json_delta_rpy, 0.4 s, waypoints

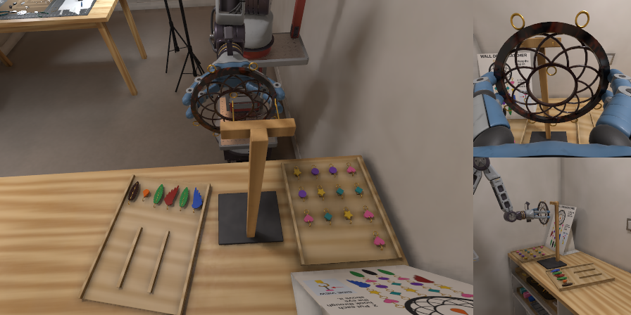R 807 -98 1225, 100 0 0, 0 -100 0, 126, tips 18 -88 137, 18 88 137, -18 89 137, -18 -89 136. Base. Camera 1146 -105 1551, -56 1 -83, 6 100 -2

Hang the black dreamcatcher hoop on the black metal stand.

{"arm": {"position": {"x": 9.8, "y": 26.5, "z": -0.3}, "rotation": {"roll": 0.0, "pitch": 0.1, "yaw": -0.1}, "thumb": {"thumb_x": -1.1, "thumb_y": 10.7, "thumb_z": 5.1}, "index": {"index_x": 0.0, "index_y": -21.0, "index_z": 9.0}, "middle": {"middle_x": 1.0, "middle_y": -17.3, "middle_z": 8.1}, "ring": {"ring_x": 1.0, "ring_y": 20.6, "ring_z": 8.8}}, "base": {"forward": 0.2, "left": 0.0, "turn_left": 0.0}}
